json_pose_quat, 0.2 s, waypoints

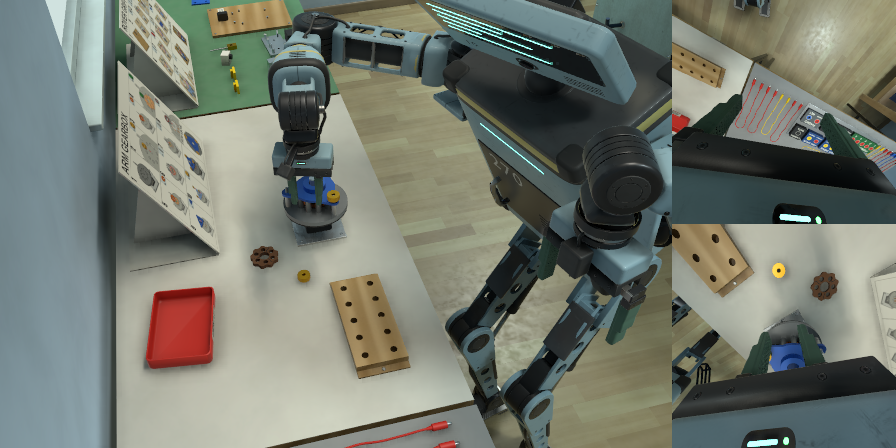R 454 -240 981, 0 0 -100, 82 -57 0, 38. L 366 361 1221, 0 0 -100, 0 100 0, 110. Base. Camera 885 712 1894, -33 -64 -69, -87 49 -4
{"right": {"position": [0.454, -0.240, 0.981], "rotation": [0.002, -0.886, -0.463, 0.002], "gripper": 0.038}, "left": {"position": [0.366, 0.361, 1.221], "rotation": [0.001, -0.001, 1.000, 0.000], "gripper": 0.110}, "base": [0.000, 0.000, 0.000]}

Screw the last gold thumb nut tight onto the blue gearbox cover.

{"right": {"position": [0.483, -0.205, 0.969], "rotation": [0.001, -0.863, -0.505, -0.004]}, "left": {"rotation": [0.001, -0.001, 1.000, -0.001]}}
